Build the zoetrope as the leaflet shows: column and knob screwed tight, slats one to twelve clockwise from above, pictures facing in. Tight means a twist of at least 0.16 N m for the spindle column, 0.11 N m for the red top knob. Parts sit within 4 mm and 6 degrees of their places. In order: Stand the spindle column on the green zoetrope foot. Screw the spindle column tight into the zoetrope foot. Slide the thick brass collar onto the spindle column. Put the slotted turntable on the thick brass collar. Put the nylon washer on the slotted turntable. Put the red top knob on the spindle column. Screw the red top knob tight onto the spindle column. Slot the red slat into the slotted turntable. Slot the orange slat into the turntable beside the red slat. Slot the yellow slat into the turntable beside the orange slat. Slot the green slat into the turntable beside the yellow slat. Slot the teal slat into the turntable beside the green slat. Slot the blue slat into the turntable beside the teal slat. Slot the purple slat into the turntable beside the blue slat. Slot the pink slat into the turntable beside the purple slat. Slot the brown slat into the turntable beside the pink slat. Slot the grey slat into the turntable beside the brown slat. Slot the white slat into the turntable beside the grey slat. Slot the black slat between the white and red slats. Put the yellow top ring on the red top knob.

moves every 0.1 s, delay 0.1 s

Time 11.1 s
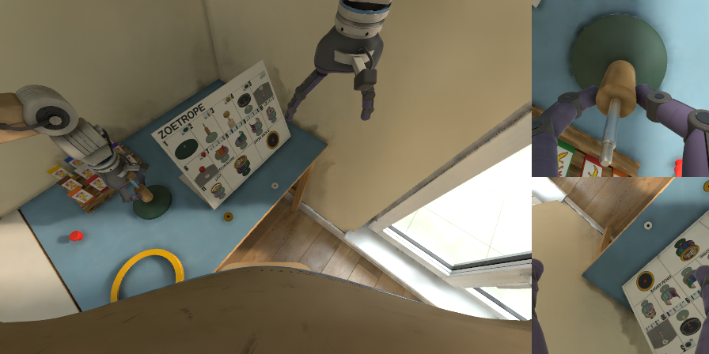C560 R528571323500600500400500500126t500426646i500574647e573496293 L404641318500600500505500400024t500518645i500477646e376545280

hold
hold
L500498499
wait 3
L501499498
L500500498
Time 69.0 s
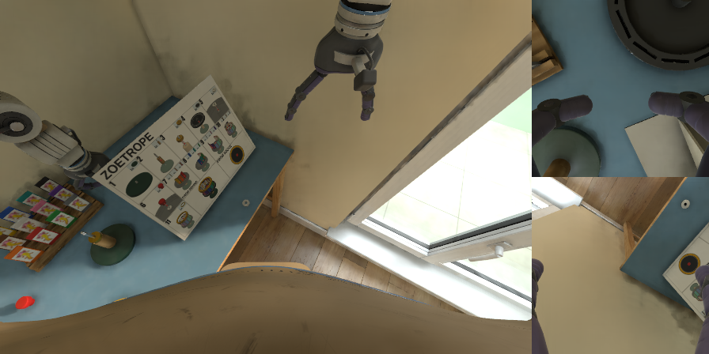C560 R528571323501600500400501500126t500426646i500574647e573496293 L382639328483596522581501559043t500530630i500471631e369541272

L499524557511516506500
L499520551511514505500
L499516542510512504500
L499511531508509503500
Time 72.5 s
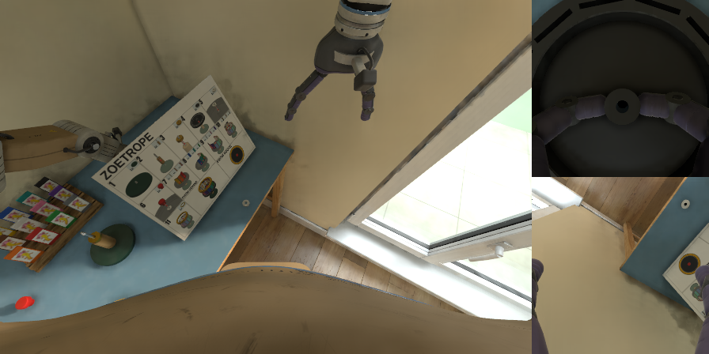C560 R528571323501600500400501500126t500426646i500574647e573496293 L381661359484588544594500534020t500520629i500483630e389561286

L502489498
L502480498
L501467498
L500458496500497500500
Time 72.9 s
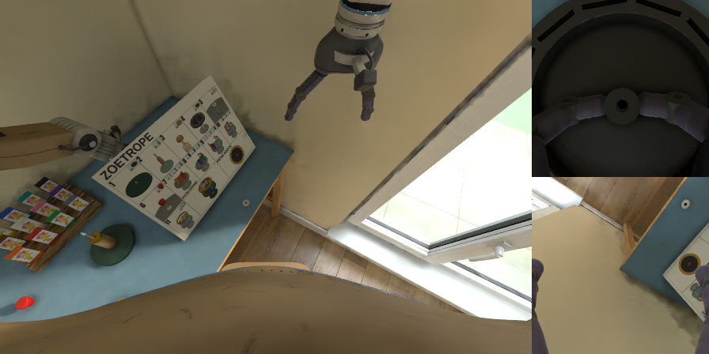C560 R528571323501600500400501500126t500426646i500574647e573496293 L382657358484588545594500534020t500520629i500483630e387558286

L500458489500487500500e488473499
L500468482500476500500
L500476475500464500500
L499482470499455500500
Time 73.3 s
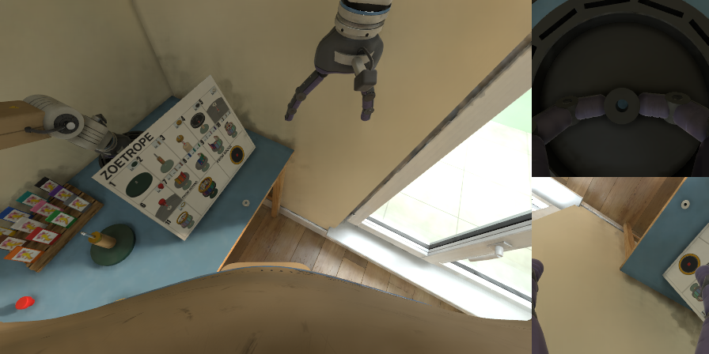C560 R528571323501600500400501500126t500426646i500574647e573496293 L381643355477588542587500550019t500520629i500483630e381548284

L498484469499451500500
L498483469499450500500
L497483467499450500500e530494523
L496483465499449501500e532487524
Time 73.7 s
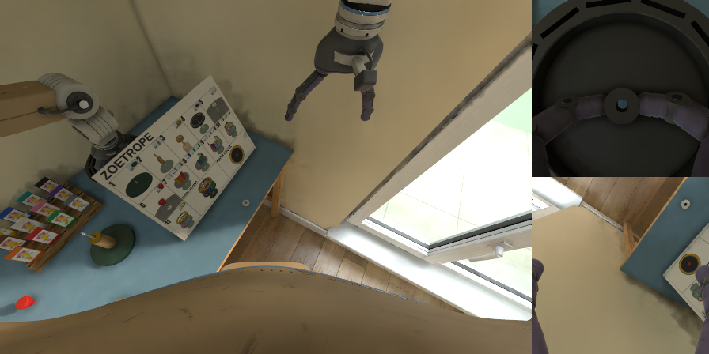C560 R528571323501600500400501500126t500426646i500574647e573496293 L379636342457588519538499593019t500520629i500484630e387548289

L495481466499448501500e529484519
L496481466499449501500e526485515
L495482465499448500500e521486512
L494482465499449500500e515486509
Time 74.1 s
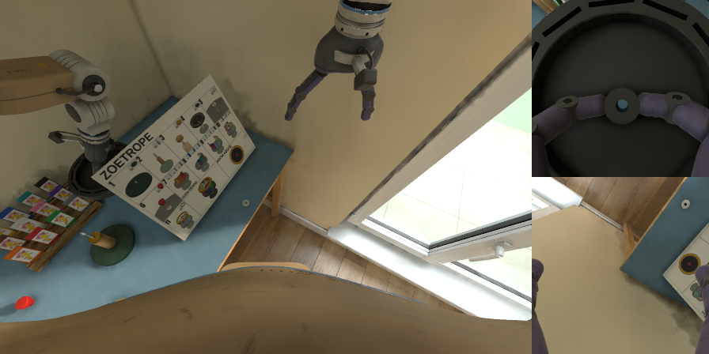C560 R528571323501600500400501500126t500426646i500574647e573496292 L377630328456588485467500594019t500520629i500484630e396541295

L494481466500449500500e505489504
L493480465500449501500e496491499
L493481464499450500500e488492494
L494481464499449500500e479491489
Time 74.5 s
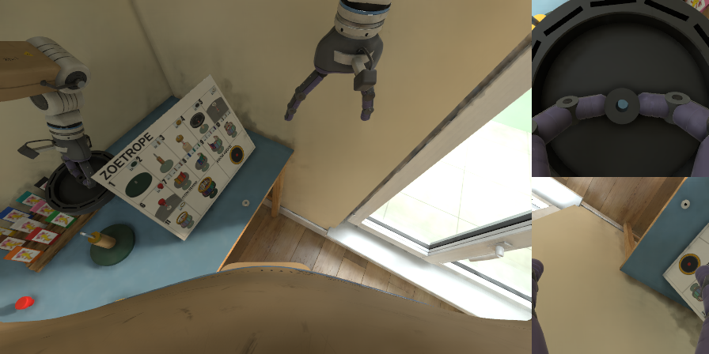C560 R528571323501600500400501500126t500426646i500574647e573496293 L375624314477588459413500548019t500519629i500484630e396535296

L498482465500450500500e468489479
L501482463500448500500e458485468
L508482463500449499500e453485455
L515485463499451499500e450492443
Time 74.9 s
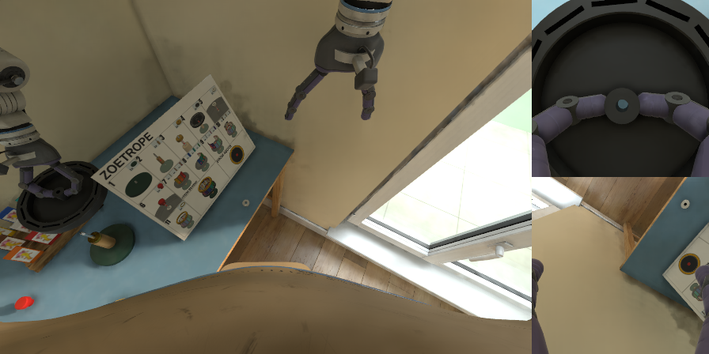C560 R528571323500600500400500500126t500426646i500574647e573496293 L373618300510589455403500478019t500519629i500484630e381529286

L520487464499453499500e453501433
L521491468499458499500e462509433
L518507475499468499500
L514522483499477499500
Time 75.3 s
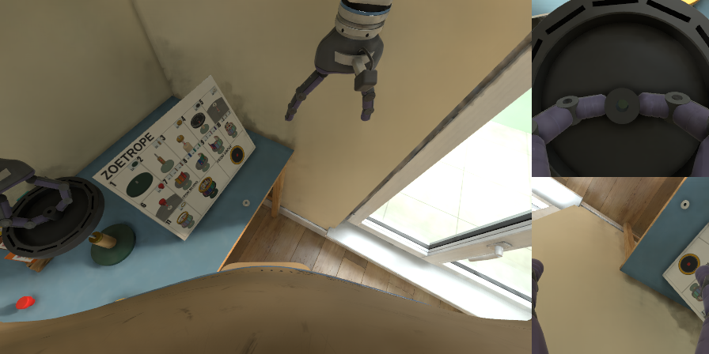C560 R529571323500600500400500500126t500426646i500574647e573496293 L381614287536589471437500423019t500519629i500484630e362528259

L507526492500488499500
L503523496500495500500
L501513498500498500500
hold
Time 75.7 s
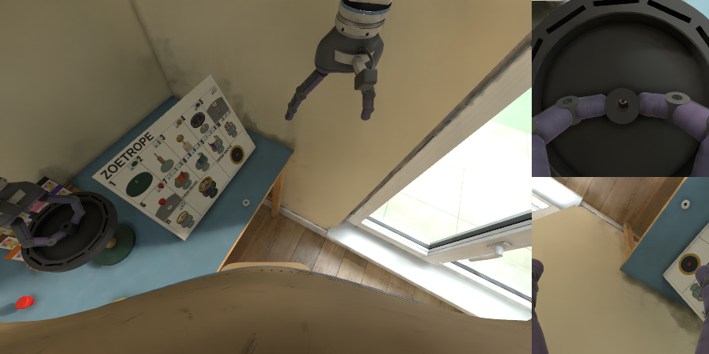C560 R529571323501600500400501500126t500426646i500574647e573496293 L384624283542588479455500411019t500519629i500484630e359534251

hold
hold
Lt500489495i500519488
hold
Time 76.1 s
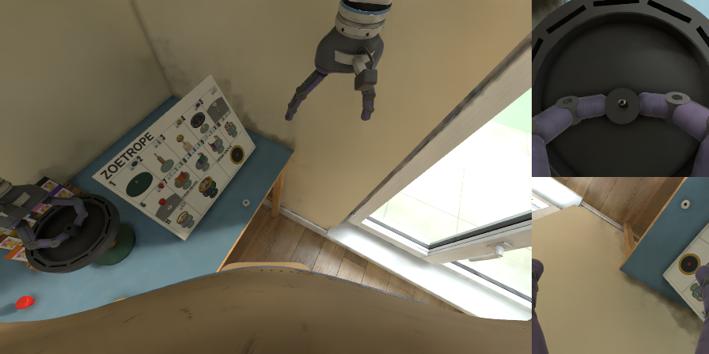C560 R529571323501600500400501500126t500426646i500574647e573496293 L384625283543588479456500410019t500519629i500484630e359534251

L501498500
hold
hold
L501498499
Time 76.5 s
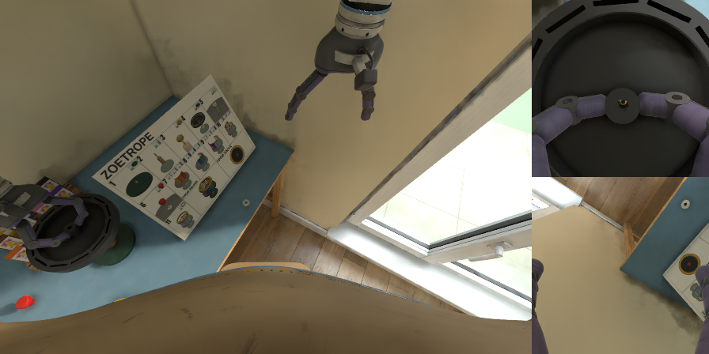C560 R529571323501600500400501500126t500426646i500574647e573496293 L384625283543588479456500410019t500519630i500484630e359534251

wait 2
L502497499t500488493
L502497499501500499500
L502499499501500498500
L501501498
L501502499
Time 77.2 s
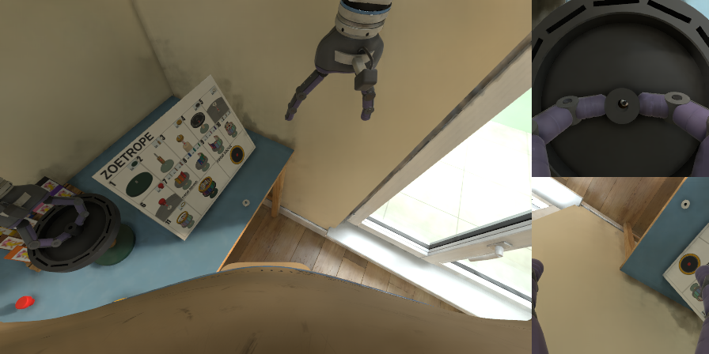C560 R529571323501600500400501500126t500426646i500574647e573496293 L385626283544587480456502410019t500519629i500484630e359535251

L501502499
L501503499
L500503499
L500502499
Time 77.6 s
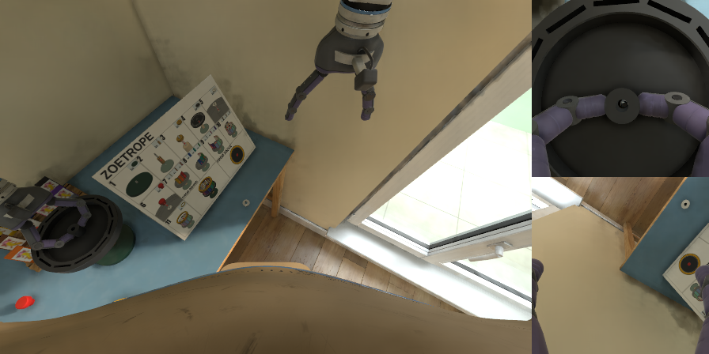C560 R529571323501600500400501500126t500426646i500574647e573496293 L385628283544587480455502410019t500519629i500484630e359535252

L501502499
L501502499
L501502499
L501502499
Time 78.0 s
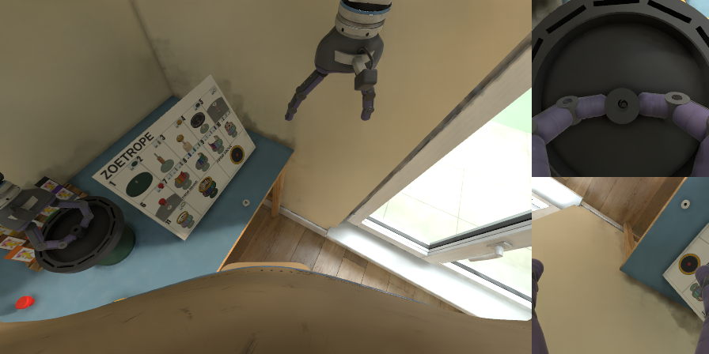C560 R529571323501600500400501500126t500426646i500574647e573496293 L384630283544587480456502410019t500519629i500484630e359536252

hold
hold
hold
L501504499
